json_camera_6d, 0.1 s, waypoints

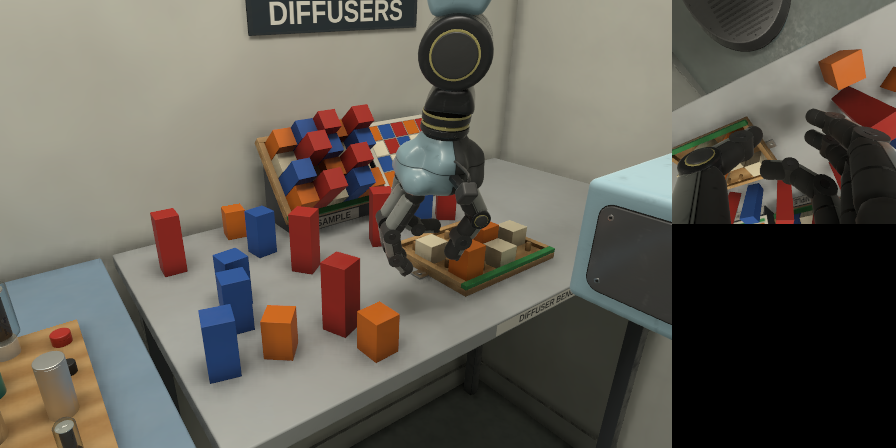R 130 34 710, -3 85 53, -99 4 -11, 56, tips 0 -41 176, 30 37 178, 0 39 178, -30 -17 149. Base. Camera 1286, -2 -92 -40
{"arm": {"position": [0.130, 0.034, 0.710], "rotation": [0.117, 0.530, -0.840, -0.993, 0.039, -0.114], "gripper": 0.056, "thumb": [0.000, -0.041, 0.176], "index": [0.030, 0.037, 0.178], "middle": [0.000, 0.039, 0.178], "ring": [-0.030, -0.017, 0.149]}, "base": [0.000, 0.000, 0.000]}

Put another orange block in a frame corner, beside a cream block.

{"arm": {"position": [0.101, 0.047, 0.679], "rotation": [0.343, 0.501, -0.795, -0.938, 0.133, -0.320], "gripper": 0.057, "thumb": [0.000, -0.041, 0.176], "index": [0.030, 0.036, 0.178], "middle": [0.000, 0.039, 0.178], "ring": [-0.030, -0.018, 0.149]}, "base": [0.000, 0.000, 0.001]}
